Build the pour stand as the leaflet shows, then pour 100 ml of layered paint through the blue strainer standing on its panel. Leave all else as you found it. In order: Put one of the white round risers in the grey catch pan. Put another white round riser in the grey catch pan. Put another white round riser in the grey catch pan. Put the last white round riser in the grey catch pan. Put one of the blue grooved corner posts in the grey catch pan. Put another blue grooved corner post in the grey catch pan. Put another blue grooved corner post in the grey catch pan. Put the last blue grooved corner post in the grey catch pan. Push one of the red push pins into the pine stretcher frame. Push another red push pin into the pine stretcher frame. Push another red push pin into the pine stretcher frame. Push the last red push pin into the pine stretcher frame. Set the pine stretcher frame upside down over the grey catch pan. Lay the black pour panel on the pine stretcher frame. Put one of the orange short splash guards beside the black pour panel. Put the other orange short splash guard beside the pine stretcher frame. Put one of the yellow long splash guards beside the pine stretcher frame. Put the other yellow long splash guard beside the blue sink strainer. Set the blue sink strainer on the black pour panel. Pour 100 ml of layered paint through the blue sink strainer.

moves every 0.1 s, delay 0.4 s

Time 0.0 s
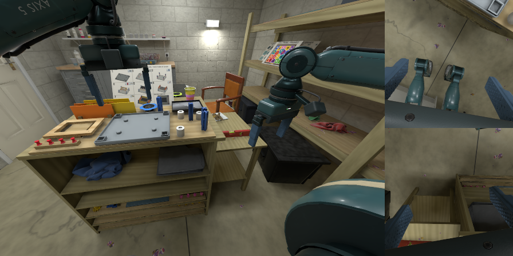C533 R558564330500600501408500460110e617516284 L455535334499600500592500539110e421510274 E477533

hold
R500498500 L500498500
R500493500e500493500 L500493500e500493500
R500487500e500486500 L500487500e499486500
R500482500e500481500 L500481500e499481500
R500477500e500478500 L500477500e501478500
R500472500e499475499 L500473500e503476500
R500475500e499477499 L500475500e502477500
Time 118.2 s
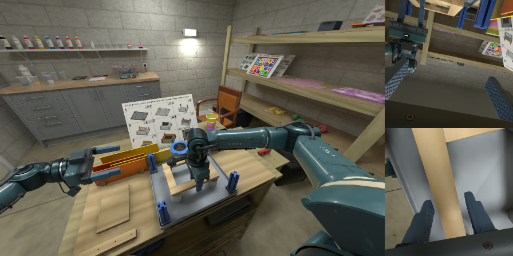C533 R504617327499600500460500592047e579560325 L437585327588511546454500589110e377575228 E477533

R511484515 L497491467503489496500
R513494518 L499493476502492497500
R514499520 L499494481503493497500e503488475
R516499522 L498495481502494497500e503486476
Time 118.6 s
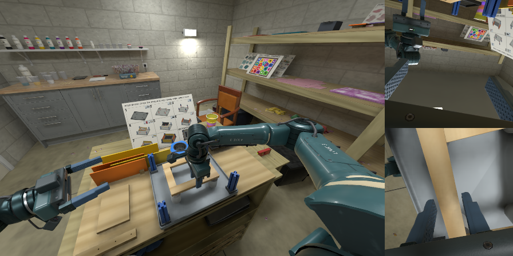C533 R504612328499600500460500592032e580557326 L436580309576503565435498576110e374572202 E477533

R522500530 L498496483502495498500
R527502538 L499497486502496499500
R530503542500499499500 L500498492
R531503543 L500500498500499499500
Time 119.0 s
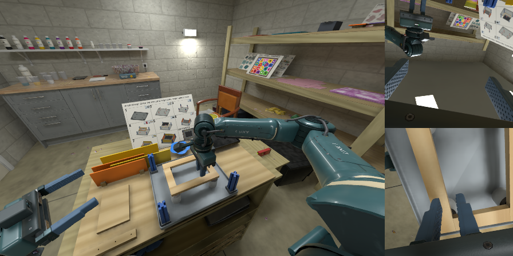C533 R510608335498600500460500592022e584554324 L435576297566496575425499566110e375565185 E477533

R531503543
R531503543 L500500500500500500500
R531502543
R531502543501500499500
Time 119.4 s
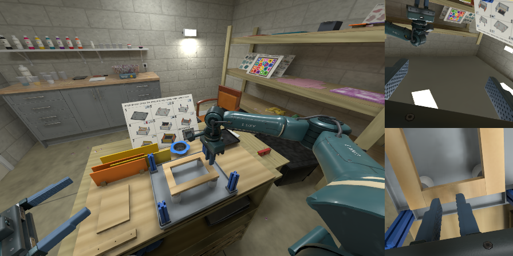C533 R521608350499600499459500591022e590553321 L434575291561494579421499561110e377561178 E477533

R531502543
R530503543
R530503542
R527502539
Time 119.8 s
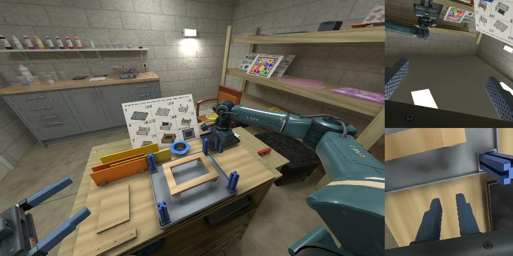C533 R535609369499600499459500591022e591553321 L434575291561493579420500561110e377562178 E477533

R520501530
R513501519
R506500509
hold
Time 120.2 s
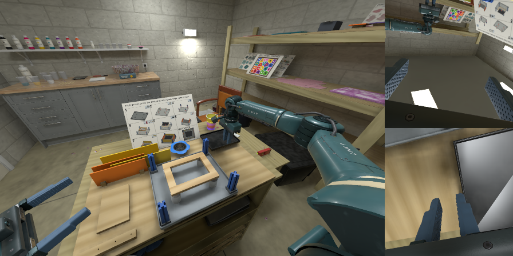C533 R549611388499600499459500591022e586553323 L434575291561493579421500561110e377562178 E477533

hold
hold
R497505499
R495511497
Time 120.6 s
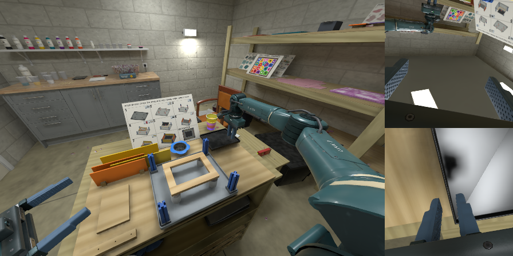C533 R555611397499600500459500591022e579553326 L434575291561493579421500561110e377562178 E477533

R492519495
R491524493500501500500
R493523494
R496519497
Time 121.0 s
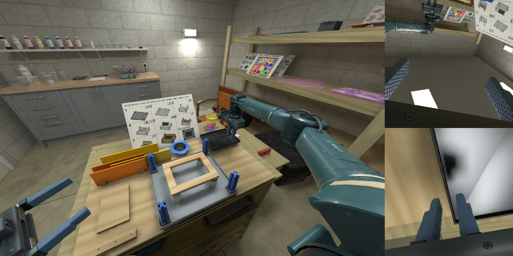C533 R555612397500600500459500591022e579553326 L434575291561493579421500561110e377562178 E477533

R498513499
R500509500
hold
hold
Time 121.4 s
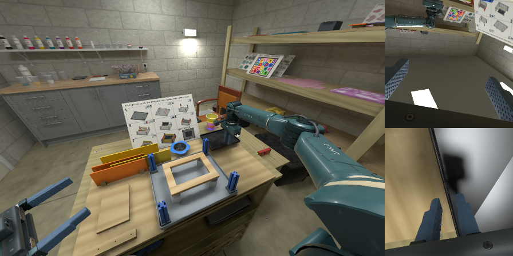C533 R552621395500600500460500592022e579557326 L434575291561493579421500561110e377562178 E477533

R499500500500500500478
hold
hold
hold
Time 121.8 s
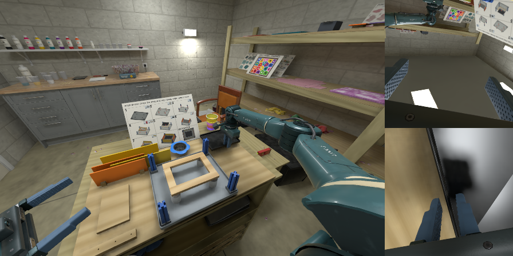C533 R551625395500600500460500592022e579559326 L434575291561493579421500561110e377562178 E477533

hold
hold
hold
hold
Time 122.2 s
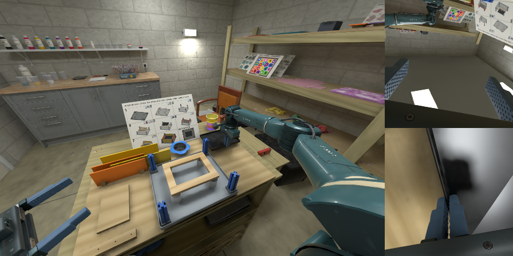C533 R551625395500600500460500592004e578559326 L434575291561493579421500561110e377562178 E477533

R500495500
R500489500
R500477500501500500500
R500465500
R501455500
R499451500e504477501
R496454495
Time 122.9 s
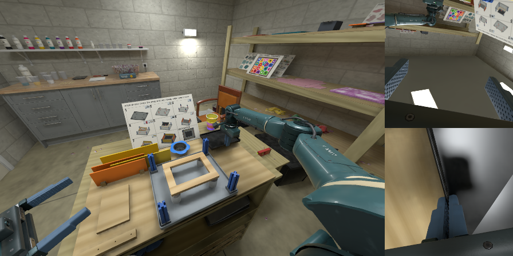C533 R551623394500600500460500592003e579558326 L434575291561493579421500561110e377562178 E477533

R493462488
R485476477
R478489466
R473496460
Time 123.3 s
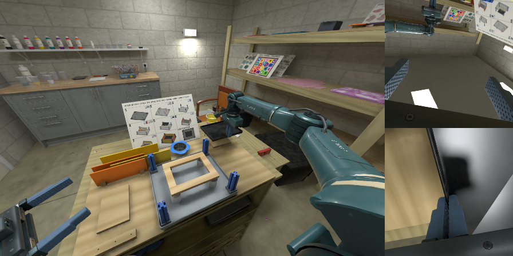C533 R551605394500600500460500592003e581550326 L434575291561493579421500561110e377562178 E477533

R472499458
R471500456
R471500456
R471500457
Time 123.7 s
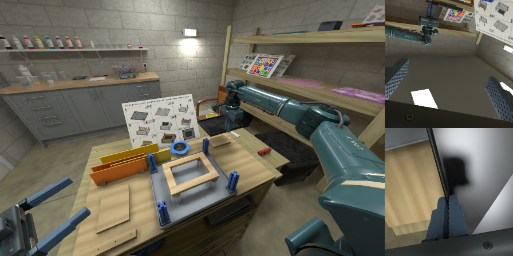C533 R545594385500600501460499592003e587546323 L434575291561493579421500561110e377562178 E477533

R471500457
R471500457
R472499457
R471499456e490499506
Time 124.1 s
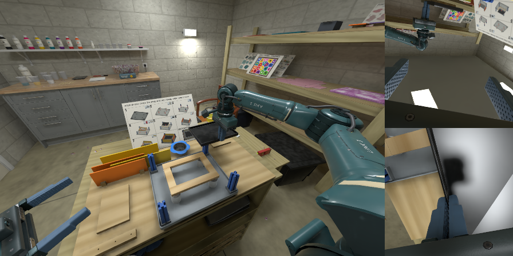C533 R532593366500600501460499592003e591547321 L434575291561493579421500561110e377562178 E477533

R471500457e486498508
R472502459
R475505462
R482515472500500501500
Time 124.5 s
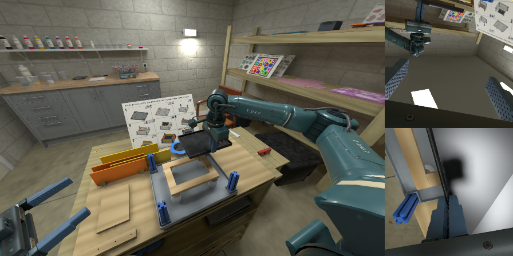C533 R520593347501600501460500592003e590548322 L434575291561493579421500561110e377562178 E477533

R488525482 L500500500
R494526492
R498520498
R500511500
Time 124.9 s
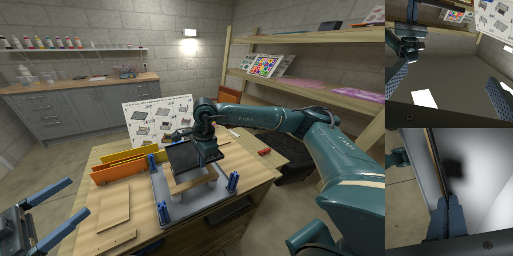C533 R508594329501600501460500592003e582548326 L434575291561493579421500561110e377562178 E477533

hold
hold
hold
hold
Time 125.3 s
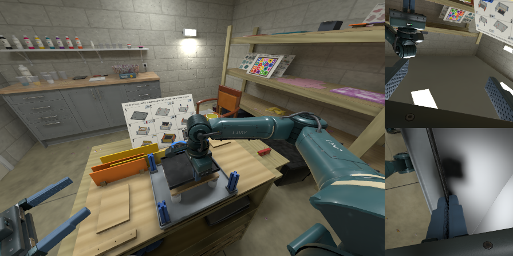C533 R505605324500600500460500592003e579553326 L434575291561493579421500561110e377562178 E477533

R501501501
R501504501501500500500
R501507501502500500500
R501509501
R501509501
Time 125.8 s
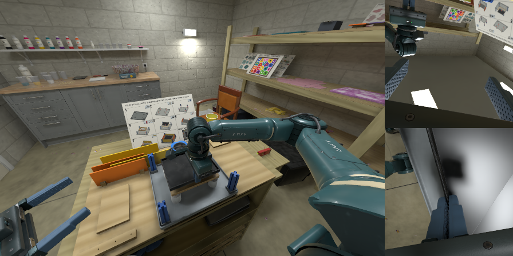C533 R505606324500600500460500592003e579554326 L434575291561493579421500561110e377562178 E477533

R501507501501500500500
R500504500
R500503500
hold
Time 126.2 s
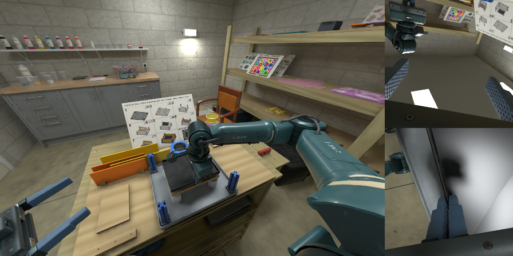C533 R505609324500600502460498592003e580555326 L434575291561493579421500561110e377562178 E477533

hold
hold
R500500500500500499515
R500500500500500500514
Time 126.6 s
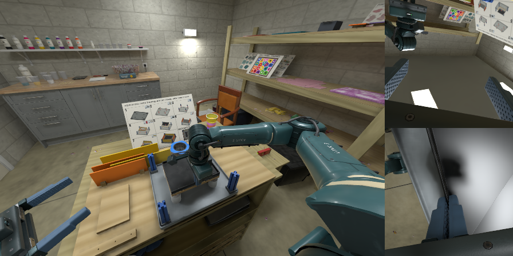C533 R505611325500600502460498592003e580556326 L434575291561493579421500561110e377562178 E477533

hold
R500499500
hold
R500498500
R500496500
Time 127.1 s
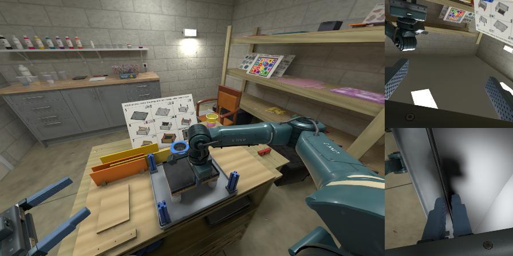C533 R505611325500600502460498592015e580556326 L434575291561493579421500561110e377562178 E477533

R500488500
R500479500
R500470500
R500465500
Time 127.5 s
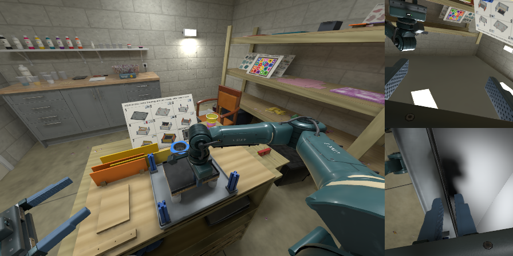C533 R505611325500600502460498592017e580556326 L434575291561493579421500561110e377562178 E477533

R500470499e497483502
R500479499
R500489500
hold
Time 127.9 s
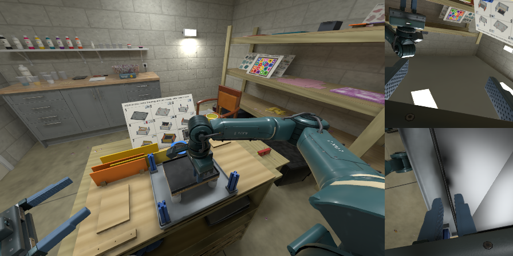C533 R505602325500600502460498592017e580552326 L434575291561493579421500561110e377562178 E477533

hold
hold
B500498499
B500492494
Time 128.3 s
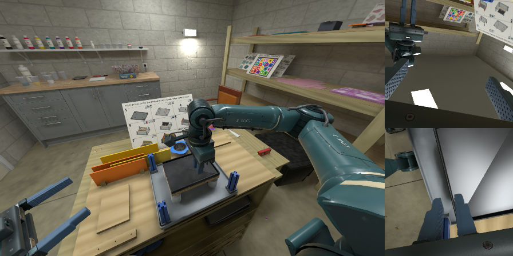C533 R505592324500600502460498592017e580547327 L434575291561493579421500561110e377562178 E477533

B500484488
R501501501500500500500 B501477483
B501473480
B501470478
B501470477
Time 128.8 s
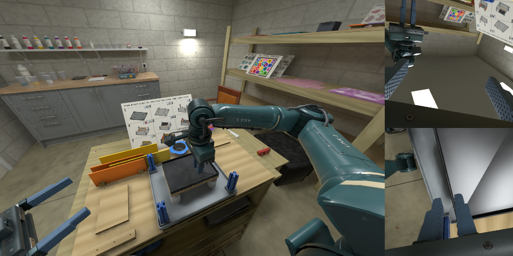C533 R506592324500600502460498592017e580547327 L435575291561493579421500561110e378562179 E477533

B501472479
B501476482
B501482487
B500490492
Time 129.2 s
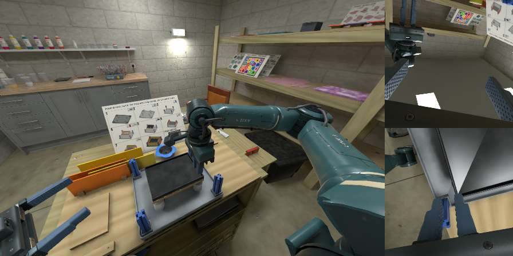C533 R505592324500600502460498592017e579547327 L434575291561493579421500561110e377562178 E477533

B500496496
B501494495
B503486489
R502500501 B504478483
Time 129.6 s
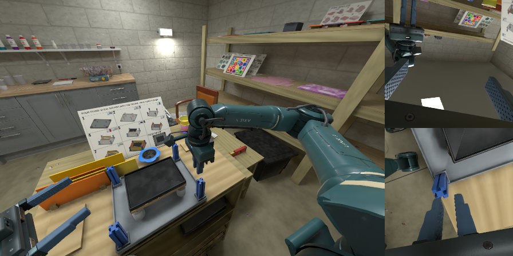C533 R505592324500600502460498592017e579547327 L434575291561493579421500561110e377562178 E477533

B505472479
B505469477
B505469477
B504472479
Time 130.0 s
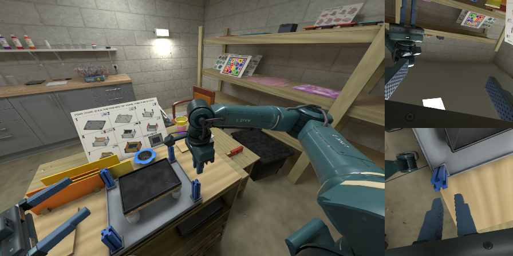C533 R505592324500600502460498591017e580547327 L435575291561493579421500561110e378562179 E477533

B504477482
B503484487
B501492493
hold
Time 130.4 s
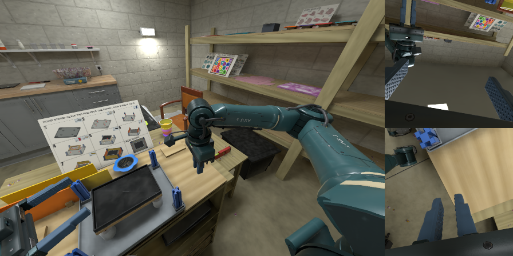C533 R505592324500600502460498592017e579547327 L434575291561493579421500561110e377562178 E477533

hold
hold
hold
hold
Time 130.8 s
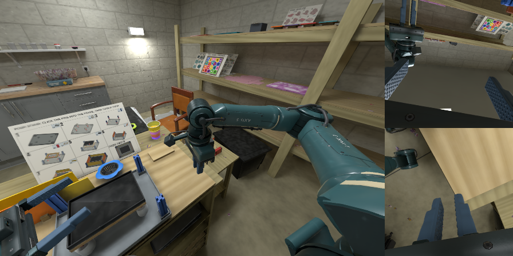C533 R505592324500600502460498592017e579547326 L434575291561494579421500561110e377562178 E477533

R500500500
hold
hold
E503500
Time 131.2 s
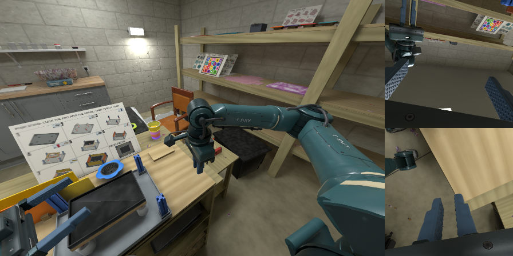C533 R505592324500600502460498592017e579547327 L434575291561493579421500561110e377562178 E477533

E521503
E551506
E584511
E608514
E617515
E607513
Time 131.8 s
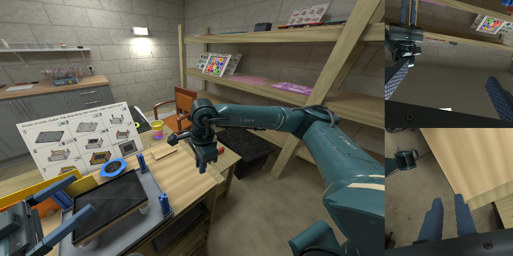C533 R510592324500600502464498593017e584547323 L437575294564493576423500564110e375562184 E480533

E581510
hold
hold
hold
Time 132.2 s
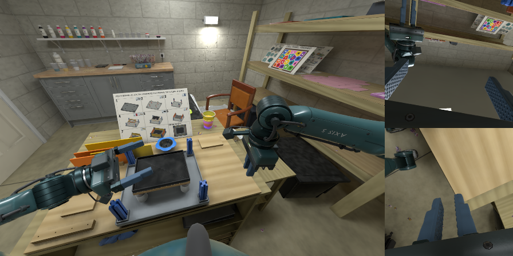C537 R551591311501600502508498600017e617546278 L473573315591493541459500591110e369560244 E506536

hold
hold
hold
hold
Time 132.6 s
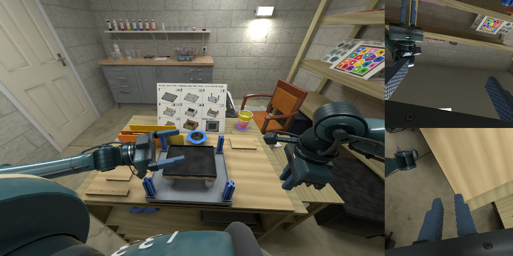C538 R568590298501600502529498596017e625545252 L492573319598493520480500598110e375560272 E518538

hold
L500499500
L500498499501501500500
L501496498503503499500
L502495498504504499500
L502494498504505499500
L501492496505506499500e501501503
L501492495506507499500
